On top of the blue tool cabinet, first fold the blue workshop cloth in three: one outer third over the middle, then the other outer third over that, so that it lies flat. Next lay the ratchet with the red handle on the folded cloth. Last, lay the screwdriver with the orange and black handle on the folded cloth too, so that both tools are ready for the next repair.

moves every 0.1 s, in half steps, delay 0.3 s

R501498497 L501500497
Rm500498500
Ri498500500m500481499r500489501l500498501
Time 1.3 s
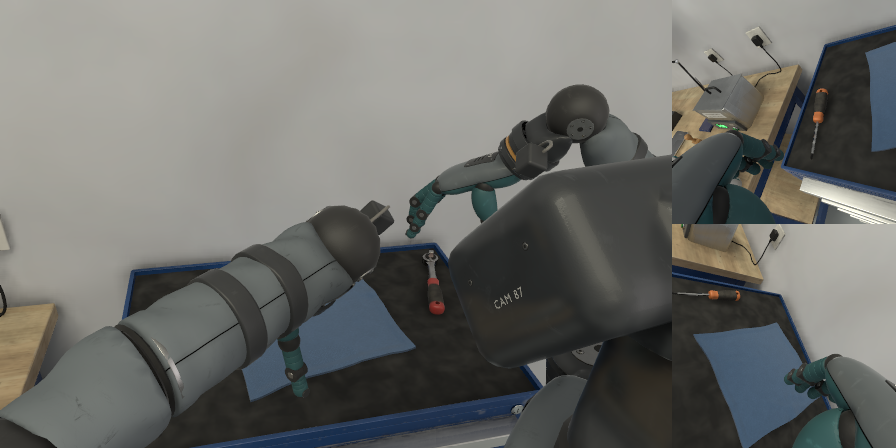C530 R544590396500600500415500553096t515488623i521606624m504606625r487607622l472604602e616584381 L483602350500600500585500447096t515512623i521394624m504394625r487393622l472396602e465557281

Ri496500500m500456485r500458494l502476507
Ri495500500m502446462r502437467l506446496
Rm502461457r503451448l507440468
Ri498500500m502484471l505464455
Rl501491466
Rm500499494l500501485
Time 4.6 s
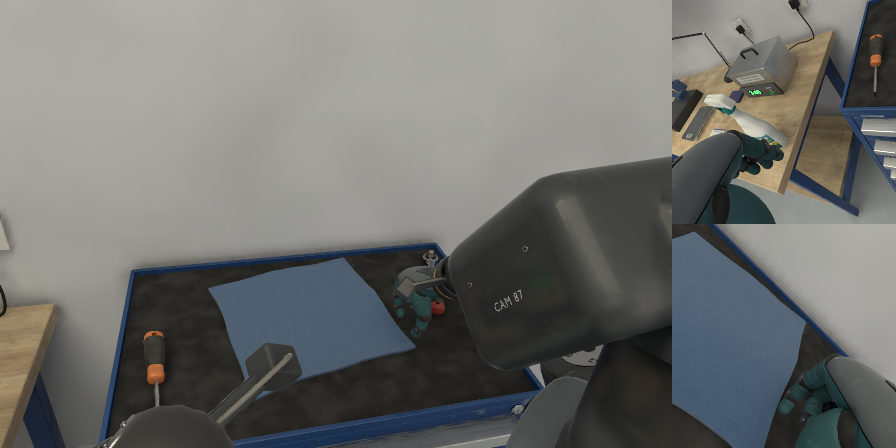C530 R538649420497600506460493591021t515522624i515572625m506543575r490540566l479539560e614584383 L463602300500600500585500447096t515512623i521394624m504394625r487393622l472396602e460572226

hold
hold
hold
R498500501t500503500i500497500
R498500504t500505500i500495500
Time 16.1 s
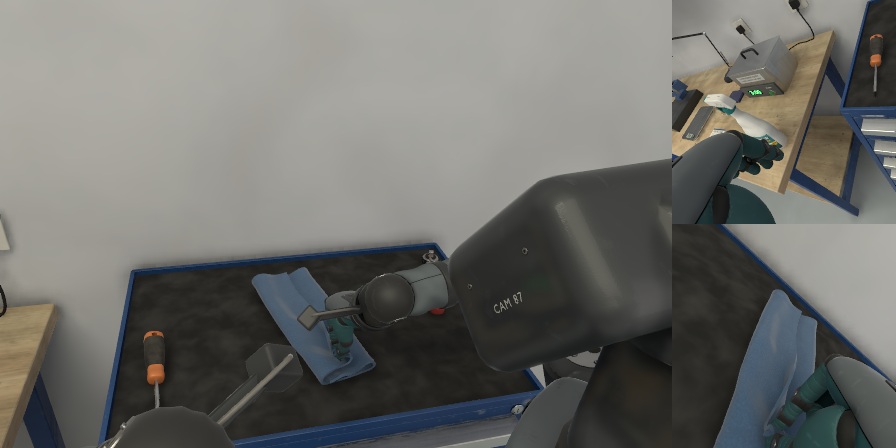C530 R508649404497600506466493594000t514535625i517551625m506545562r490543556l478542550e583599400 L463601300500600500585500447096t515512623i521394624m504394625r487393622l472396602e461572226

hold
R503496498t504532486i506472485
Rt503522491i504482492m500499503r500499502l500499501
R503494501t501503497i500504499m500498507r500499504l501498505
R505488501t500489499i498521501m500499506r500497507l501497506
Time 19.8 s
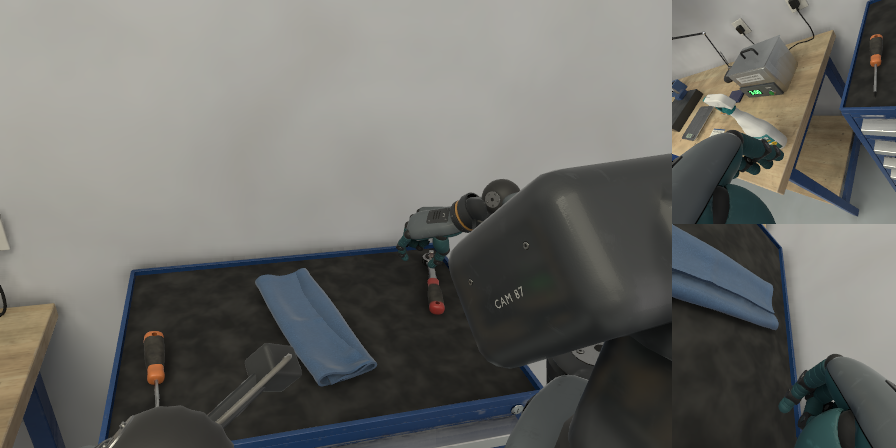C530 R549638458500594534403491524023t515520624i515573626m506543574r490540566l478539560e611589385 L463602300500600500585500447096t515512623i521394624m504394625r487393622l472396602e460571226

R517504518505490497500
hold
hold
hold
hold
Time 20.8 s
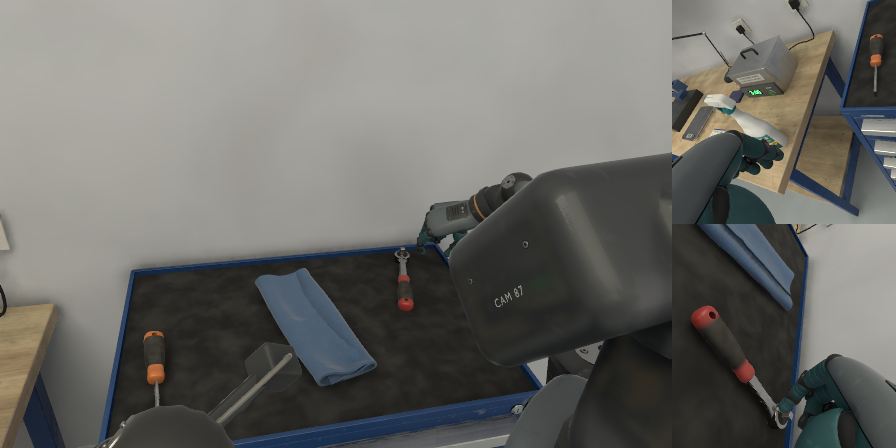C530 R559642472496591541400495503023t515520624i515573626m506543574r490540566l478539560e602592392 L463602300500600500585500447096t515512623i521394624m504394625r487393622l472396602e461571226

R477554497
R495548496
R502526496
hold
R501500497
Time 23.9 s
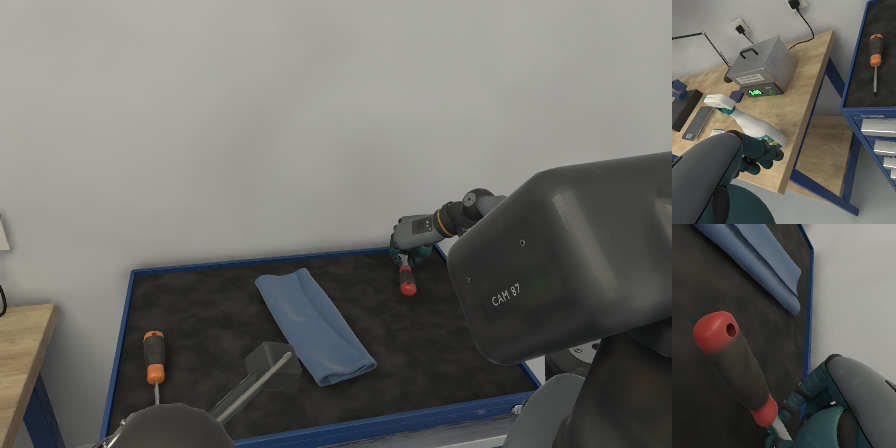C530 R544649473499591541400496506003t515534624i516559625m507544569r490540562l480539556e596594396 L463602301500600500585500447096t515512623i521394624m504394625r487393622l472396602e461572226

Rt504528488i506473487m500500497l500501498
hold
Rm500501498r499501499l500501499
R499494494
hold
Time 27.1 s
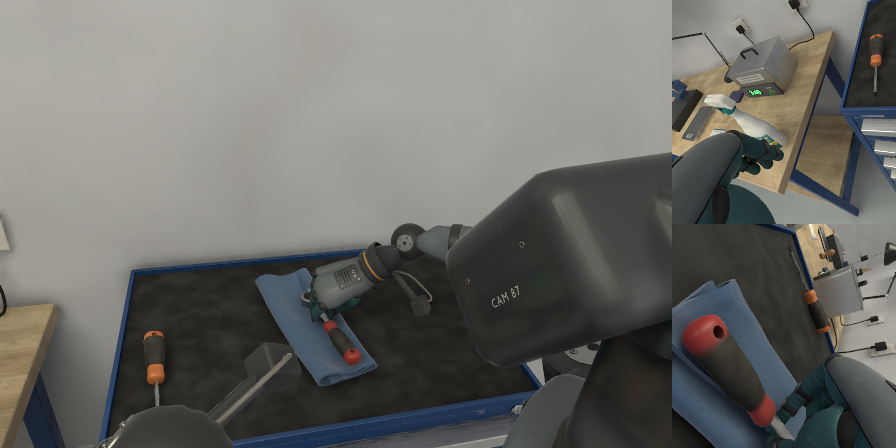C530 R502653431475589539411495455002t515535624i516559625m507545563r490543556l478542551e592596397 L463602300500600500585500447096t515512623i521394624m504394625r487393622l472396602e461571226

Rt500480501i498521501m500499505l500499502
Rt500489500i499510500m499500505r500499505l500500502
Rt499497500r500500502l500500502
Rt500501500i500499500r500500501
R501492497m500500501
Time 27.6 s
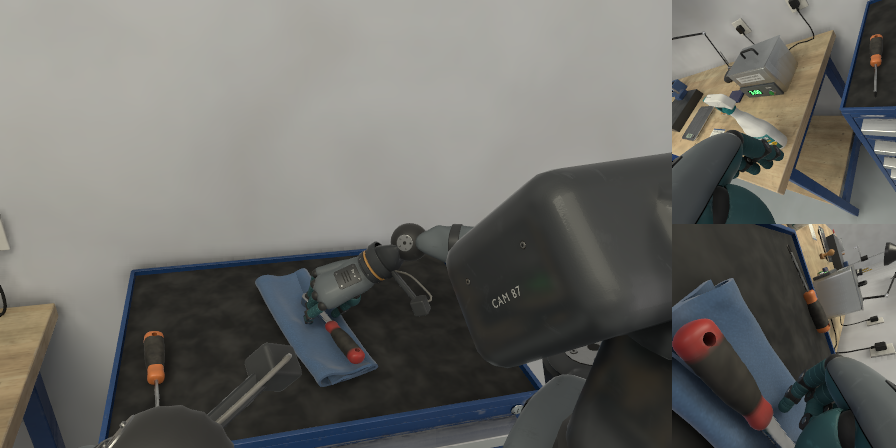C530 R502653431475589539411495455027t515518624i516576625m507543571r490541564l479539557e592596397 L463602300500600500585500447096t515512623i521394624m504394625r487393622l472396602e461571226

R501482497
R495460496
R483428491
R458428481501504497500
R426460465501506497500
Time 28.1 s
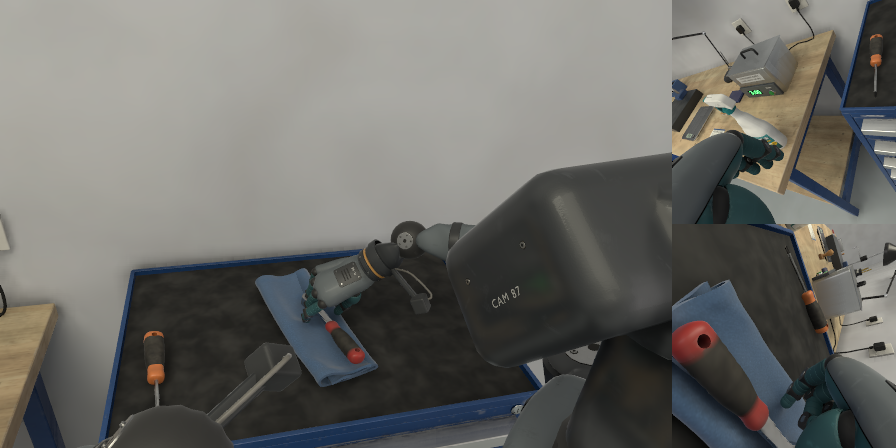C530 R502651431475589539411495455031t515515624i515579625m506544574r490540566l478539559e592595397 L463602300500600500585500447096t515512623i521394624m504394625r487393622l472396602e461571226

R404486457500506500500
R399492456500508500500
R402492456500508500500
R402492454500506500500e405498505
R402494454502506499500e403496497
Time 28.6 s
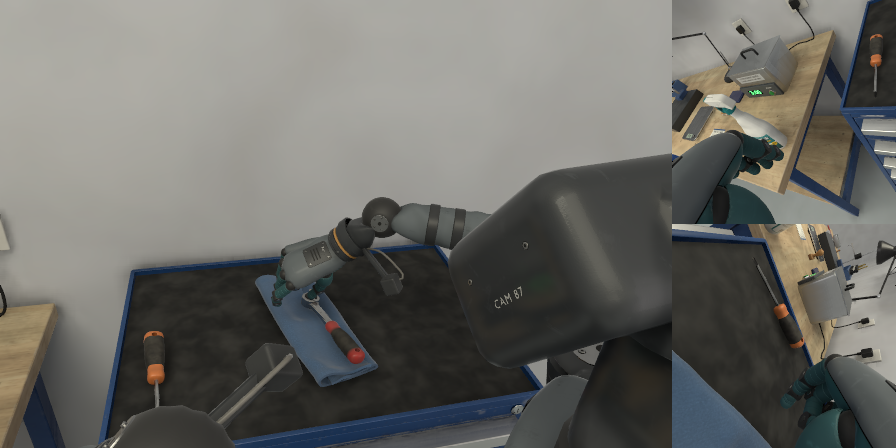C530 R486639424477589540410496458031t515515624i515578625m506544574r490540566l478539559e581595400 L463602300500600500585500447096t515512623i521394624m504394625r487393622l472396602e461571226

R403494455502508499500e401496490
R403500455500508500500
R403506455500506500500
R404516457500504500500
R405524459501504502500
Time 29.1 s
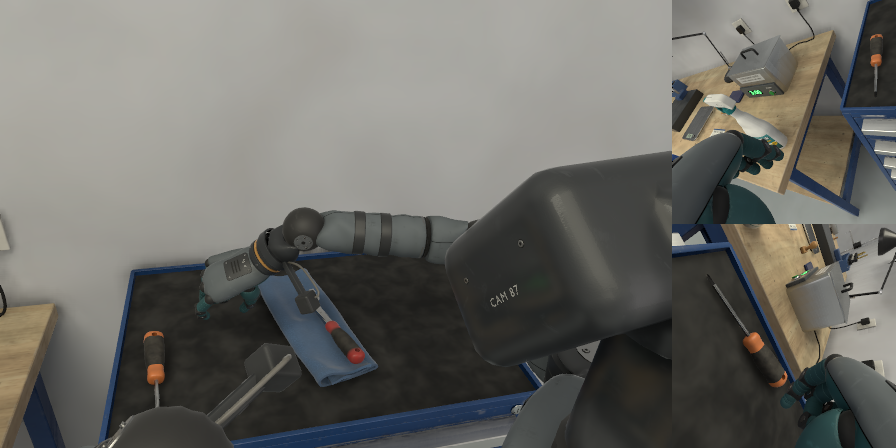C530 R458637413482589541407497464031t515515624i515578625m506544574r490540566l478539559e555595401 L463602300500600500585500447096t515512623i521394624m504394625r487393622l472396602e461571226

R431522467501504502500
R472512484
hold
R505500501
hold
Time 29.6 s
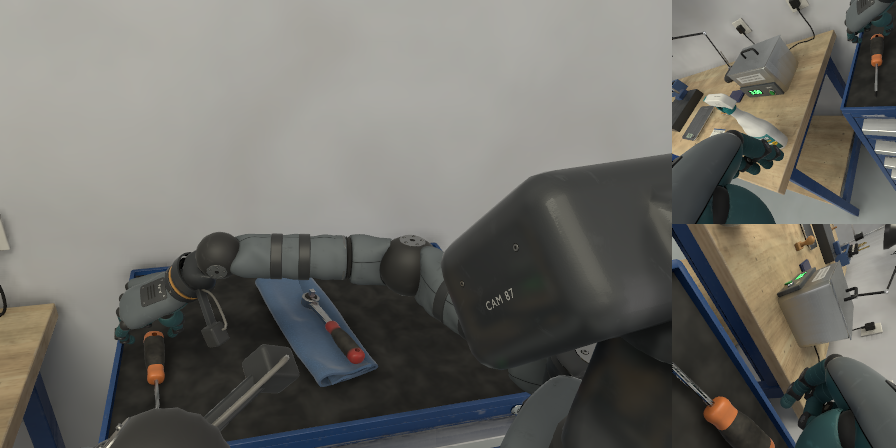C530 R432642401484589542405498469031t515515624i515578625m506544574r490540566l478539559e528597390 L463602300500600500585500447096t515512623i521394624m504394625r487393622l472396602e461571226

hold
R503500498
hold
hold
hold
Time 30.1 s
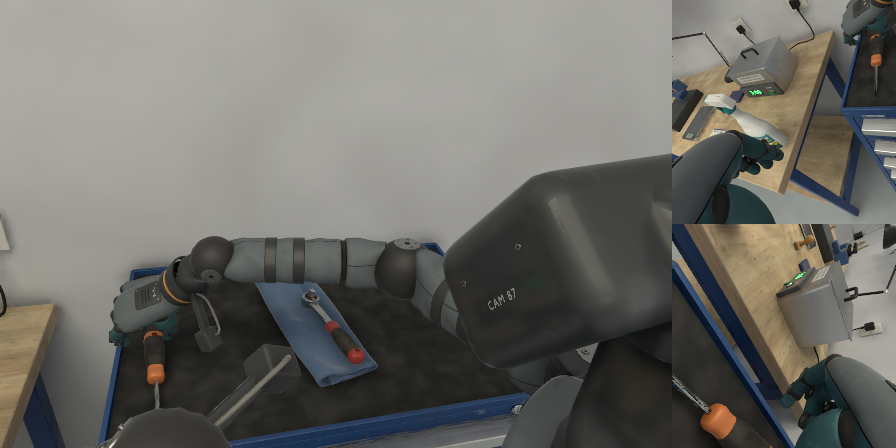C530 R432642402484589542405497469031t515515624i515578625m506544574r490540566l478539559e529597390 L463602300500600500585500447096t515512623i521394624m504394625r487393622l472396602e461571226

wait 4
R510532501500494500500
R515562502500488500500
R513562502
R507546500
R505526497e497508495
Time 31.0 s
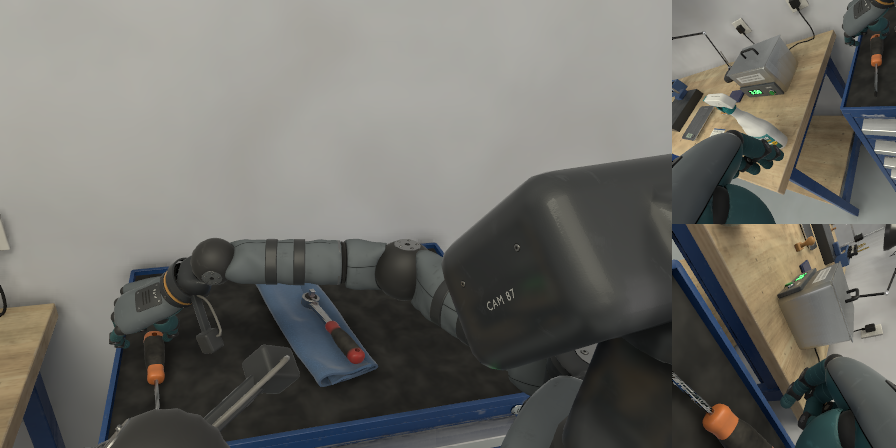C530 R432645401483589542406497467031t515515624i515578625m506544574r490540566l478539559e529599390 L463602300500600500585500447096t515512623i521394624m504394625r487393622l472396602e461571226

hold
hold
hold
hold
hold
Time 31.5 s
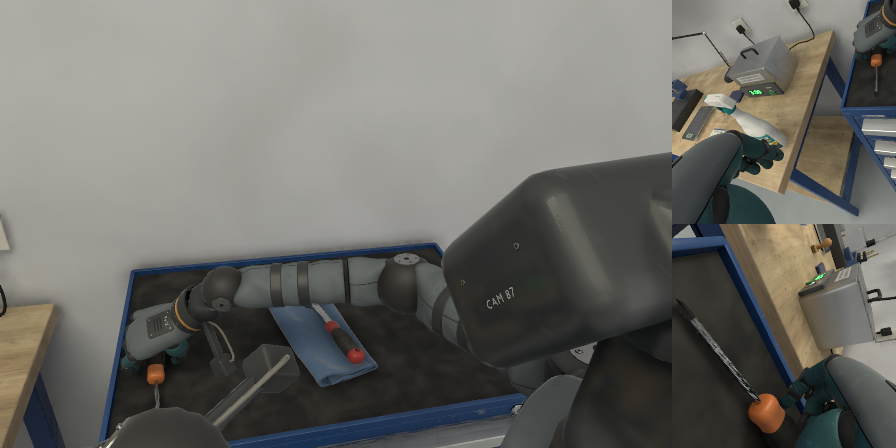C530 R434656402481589541407497464031t515515624i515578625m506544574r490540566l478539559e530604390 L463602300500600500585500447096t515512623i521394624m504394625r487393622l472396602e461571226

R503498501
R505500501
hold
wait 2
Rt500505500i500495500
hold
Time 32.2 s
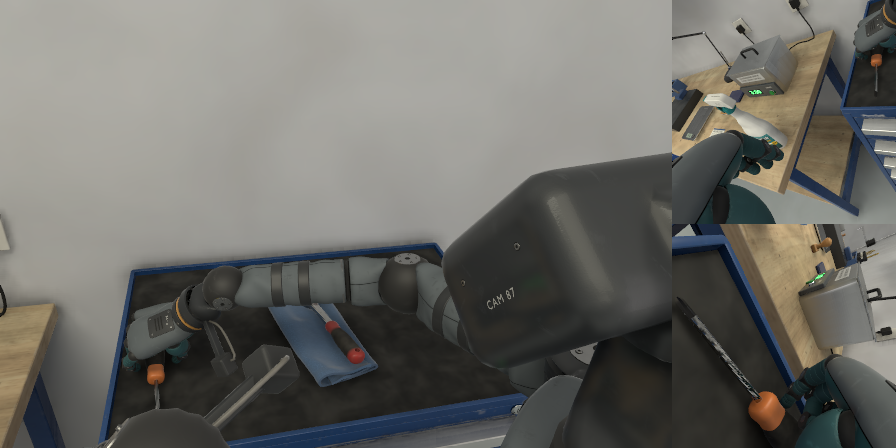C530 R434656402481589541407497464031t515515624i515578625m506544574r490540566l478539559e531604390 L463602300500600500585500447096t515512623i521394624m504394625r487393622l472396602e461571226

Ri500495500
Rt500504500i500495500
Ri500495500
Rt500504500i500495500
Rt500504500i500495500
Rt500504500i500495500
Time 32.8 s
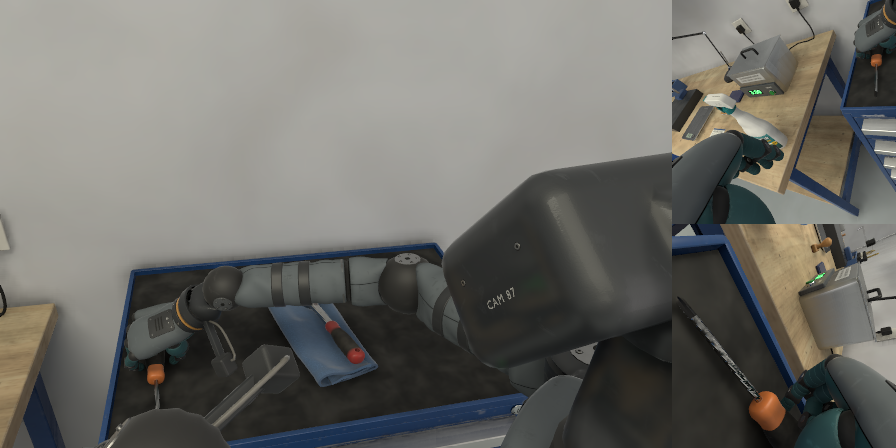C530 R434656402482589541407497464021t515521624i515572625m506543574r490540566l478539559e531604390 L463602300500600500585500447096t515512623i521394624m504394625r487393622l472396602e461571226

Rt500504500i500497500
Rt500508498i501491497m500500499r500500499
Rt501517495i502482494m500500497r500500497l501501498
Rt502525491i504474490
Rm500500497r500500497l501500497
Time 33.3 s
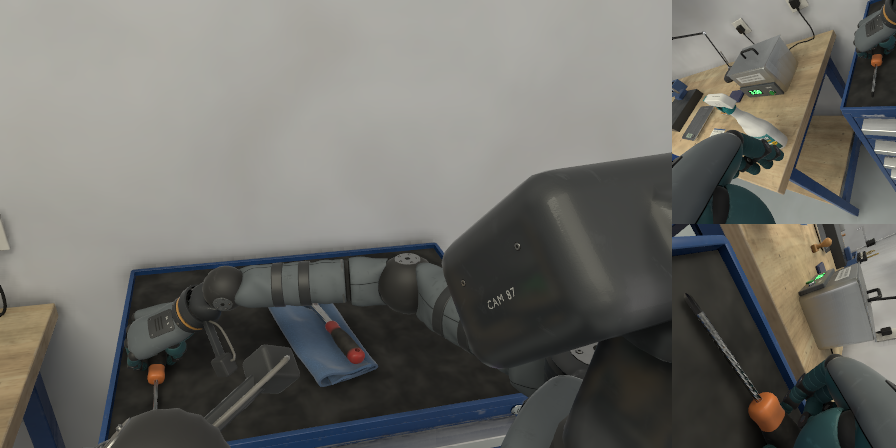C530 R434656402481589541407497464016t515525625i515568626m506543574r490540566l478539559e531604390 L463602300500600500585500447096t515512623i521394624m504394625r487393622l472396602e461571226

Rt502525492m500500497r500500497l500500498
R503500498t502524492m500500497r500500497l500500498
Rm500500497r500500497l500500498
hold
Rt503524492m500500497r500501497l500501498
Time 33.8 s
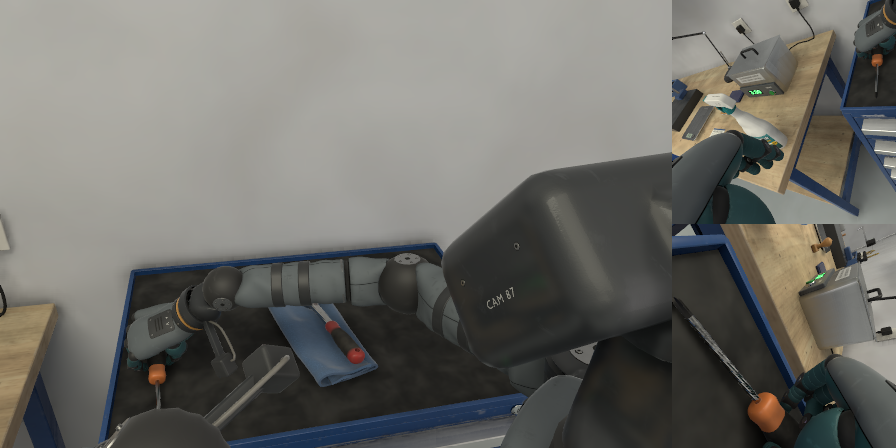C530 R434656402482589541407497464013t515527624i517565625m506544569r490540561l479540556e531604390 L463602300500600500585500447096t515512623i521394624m504394625r487393622l472396602e461571226

hold
Rm500500497l500501498
Rt504524492m500501498r499501498l500501498
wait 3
R503492498t504525491i502474490m500501499r500501500
R503474498
R503450501
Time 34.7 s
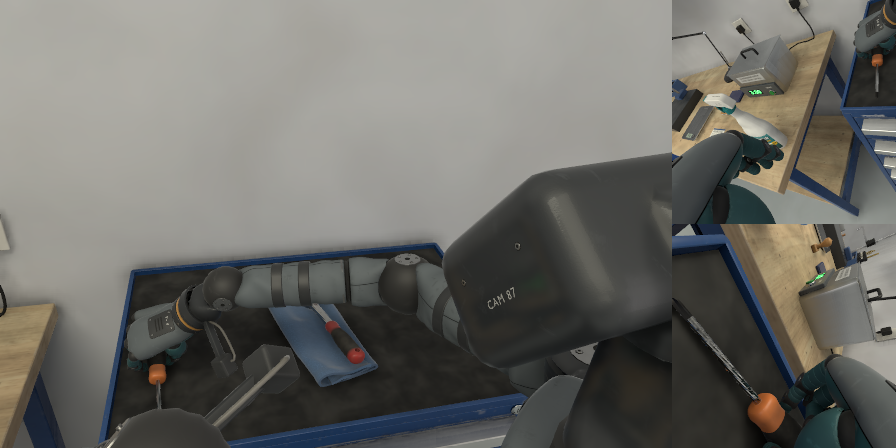C530 R434656402481589541407497464013t515527624i517565625m506545564r490542556l478542551e531604390 L463602300500600500585500447096t515512623i521394624m504394625r487393622l472396602e461571226

R502430499
R503436498t502528490i505473489
R503466498
hold
hold
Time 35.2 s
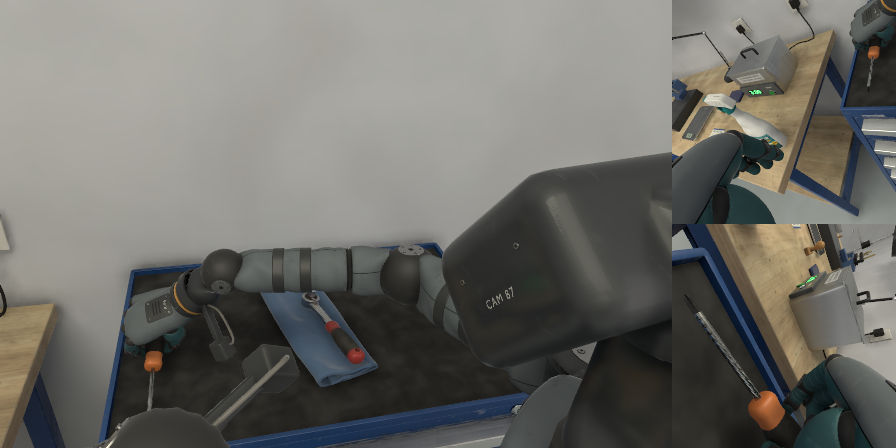C530 R434647402481589542407497464014t517527624i515565625m506546563r490542556l478542551e531600391 L463602300500600500585500447096t515512623i521394624m504394625r487393622l472396602e461571226

hold
R535494528498496501500
R566488556496492500500
R579486569496492500500e558494531
R576488569497492499500
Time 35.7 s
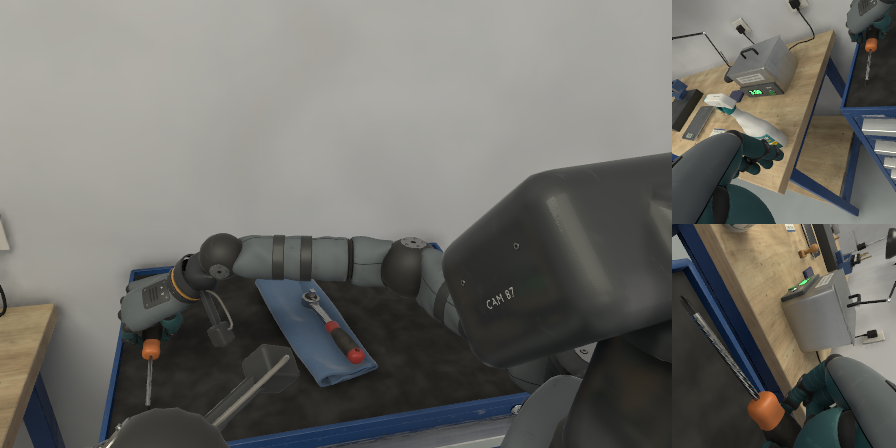C530 R434642402482589541407497464013t517527624i516565625m506546563r490542556l478542551e531598391 L463602300500600500585500447096t515512623i521394624m504394625r487393622l472396602e461571226

R573488568496492498500
R574494565496492498500
R573496564497492499500
R572498566497492499500
R572502566497492499500
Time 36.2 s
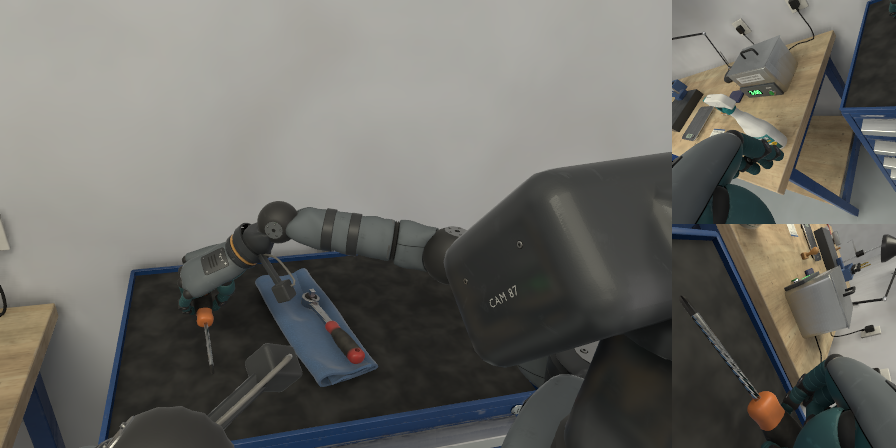C530 R453640420479590537410496457013t517527624i516565625m506546563r490543556l478542551e548598399 L463601300500600500585500447096t515512623i521394624m504394625r487393622l472396602e461571226

R573506564499494498500
R571510565499494498500t501527490
R565518559497494499500
R545540536499496498500
R520556514
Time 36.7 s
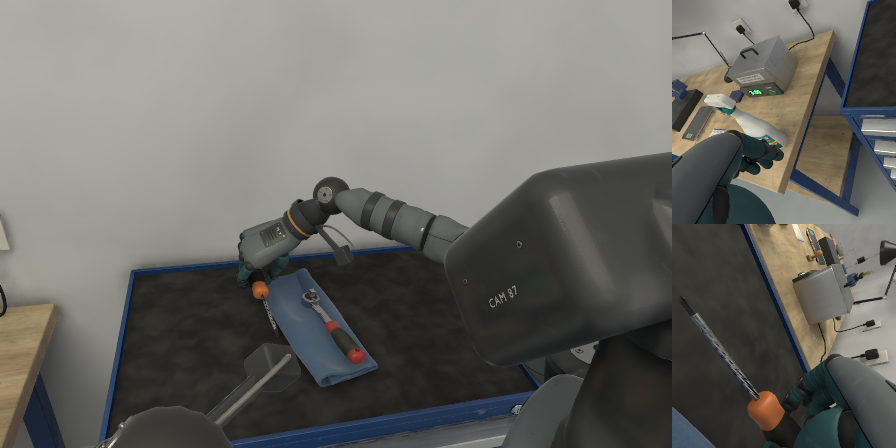C530 R475640441477591533413496450013t517527624i516565625m506546563r490543556l478542551e558600401 L463602300500600500585500447096t515512623i521394624m504394625r487393622l472396602e461571226

R505550501
R502532496
R501514495t502529490i504471489
hold
hold
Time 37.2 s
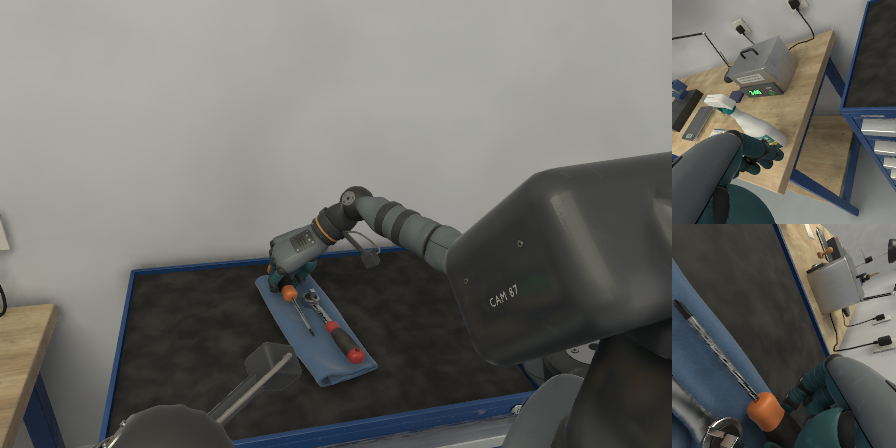C530 R483651449476592531415496448013t516527624i516565625m506546563r490543556l478542551e556604400 L463602300500600500585500447096t515512623i521394624m504394625r487393622l472396602e461571226

R502498496
hold
Ri498471487
hold
Rt505522493i499475490m500499502r500500501l500500501
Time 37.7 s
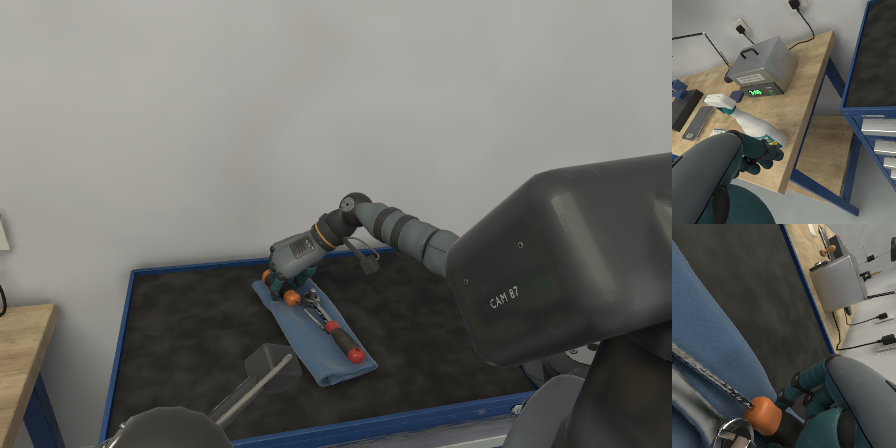C530 R483653449477592532414496448012t513528624i522565626m506546563r490543556l478542551e556604400 L463602300500600500585500447096t515512623i521394624m504394625r487393622l472396602e461571226

Rt504507498i499492497m500499505r500499504l500499503
Rt503494500i499506499m500499509r500498508l500499505
Rt502492501i497509500m500500507l501498506
Rt502492500i498510500m500500506r500499504
Rt500495500i498505500m500499503r500500502l501499503
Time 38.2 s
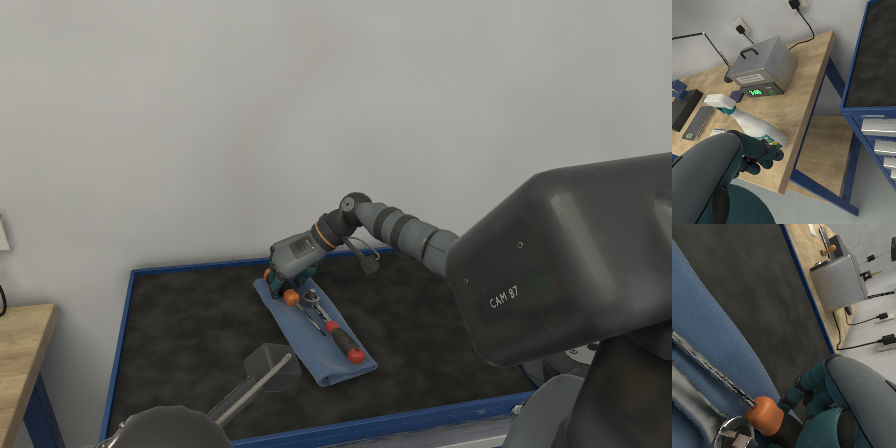C530 R483653449477592532414496448013t513527624i518565626m506545565r490542558l478541552e555604400 L463602300500600500585500447096t515512623i521394624m504394625r487393622l472396602e461571226

Rt500498500m500500502r500500502
Ri500499500m500500501
Rl500500501
R501496495
hold
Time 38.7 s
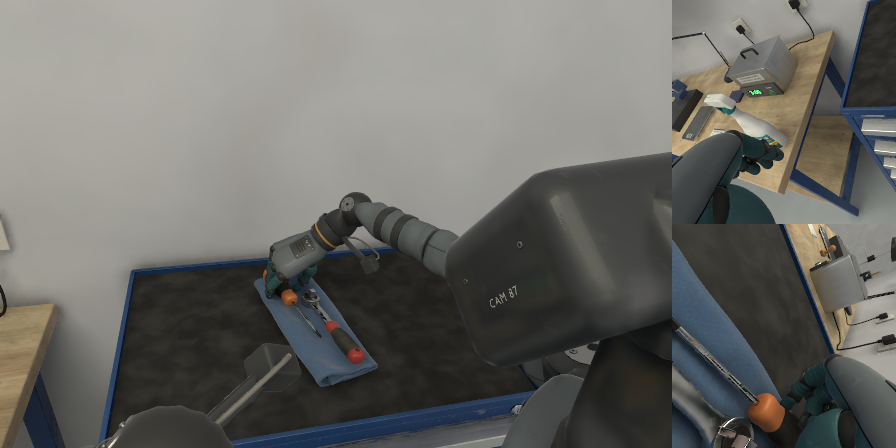C530 R483653449477592531414496448026t515519624i515575625m506544574r490540566l479539559e555604400 L463602300500600500585500447096t515512623i521394624m504394625r487393622l472396602e461571226

R502494496
R502474496
R501448495t501507499i501495499m500500499r500500499l500500499e500470507
R503426486t501513498i501489498m500500497r500500497l501500497
R507410477t500499500i500501500m500500501r500500501l501500500
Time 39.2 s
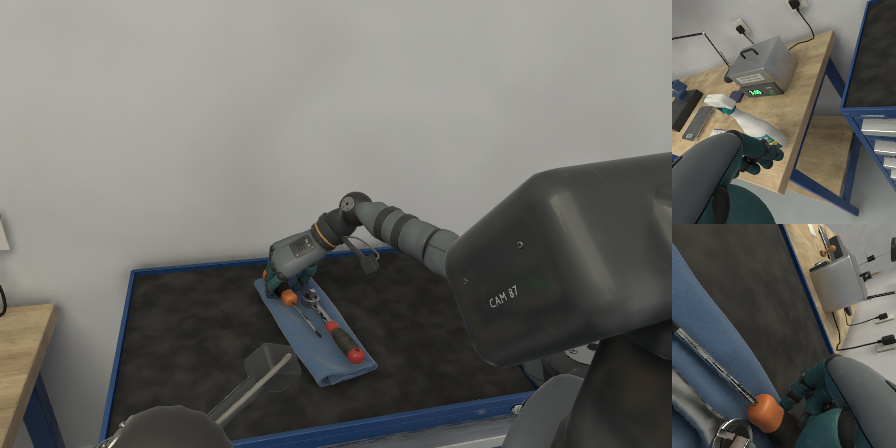C530 R483652449477592531414496448026t515519624i515575625m506544574r490540566l479539560e556603400 L463602300500600500585500447096t515512623i521394624m504394625r487393622l472396602e461571226

R510406462i499505501m500500501r500500501l500500501
R511410449
R514414445
R512416446
R508444463
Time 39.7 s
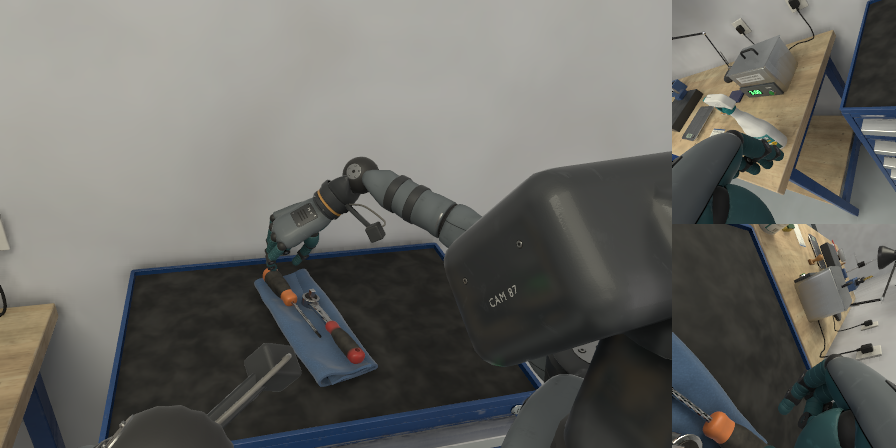C530 R483632444477592532414496448021t515522624i515572625m506544574r490540566l479539559e563596402 L463602300500600500585500447096t515512623i521394624m504394625r487393622l472396602e461571226

R504480484
hold
hold
hold
hold
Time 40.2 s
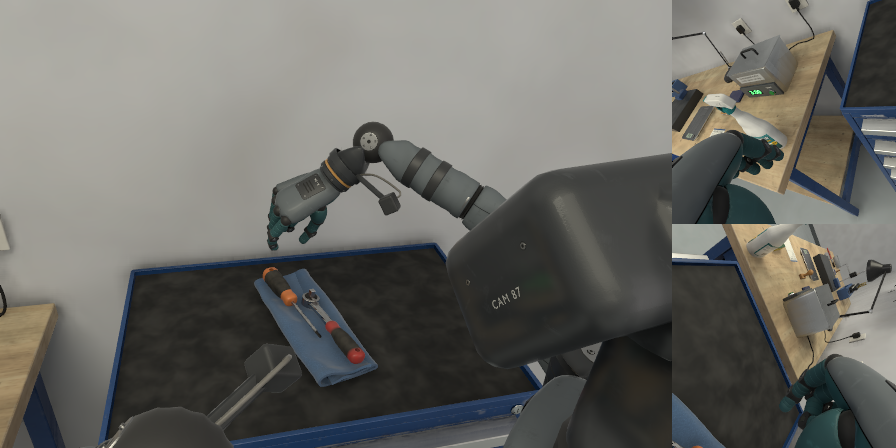C530 R486615434477592532414496448025t515519624i515574625m506544574r490540566l478539559e570591402 L463602300500600500585500447096t515512623i521394624m504394625r487393622l472396602e461571226

hold
R500498496
hold
hold
hold
hold
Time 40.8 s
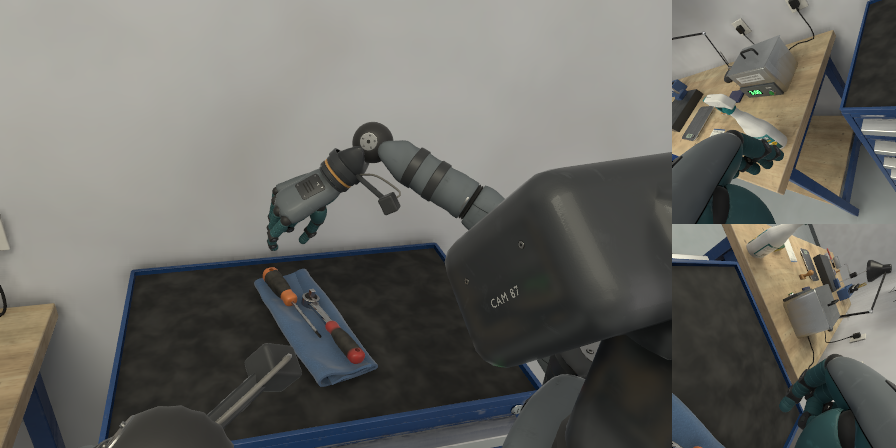C530 R486616434477592531414496448025t515519624i515574625m506544574r490540566l478539559e570591402 L463602300500600500585500447096t515512623i521394624m504394625r487393622l472396602e461571226

hold
hold
hold
hold
hold
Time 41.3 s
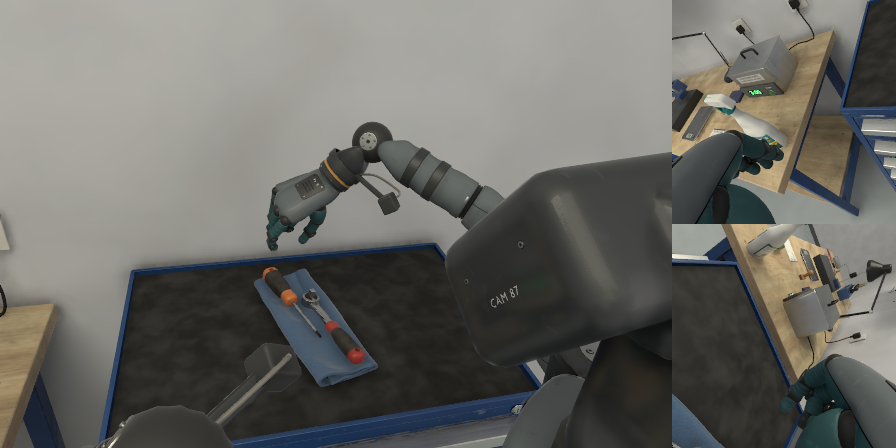C530 R486616434477592531414496448025t515519624i515574625m506544574r490540566l478539559e570591402 L463602300500600500585500447096t515512623i521394624m504394625r487393622l472396602e461571226

hold
hold
hold
hold
hold
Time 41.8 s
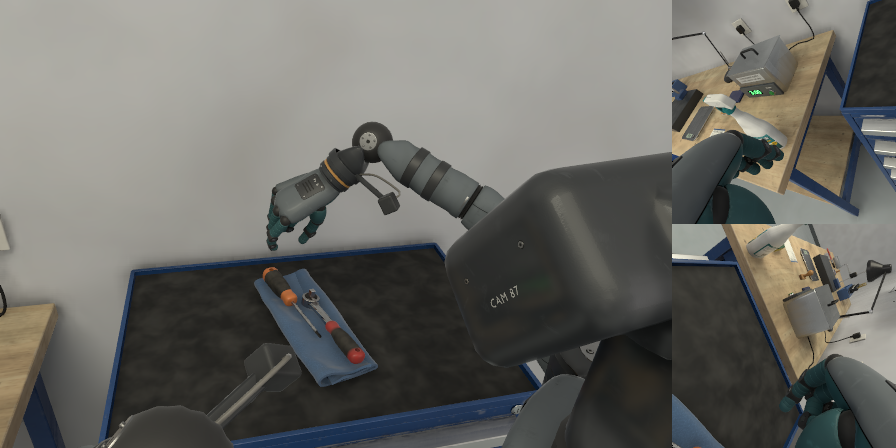C530 R486616434477592531414496448025t515519624i515574625m506544574r490540566l478539559e570591402 L463602300500600500585500447096t515512623i521394624m504394625r487393622l472396602e461571226

done
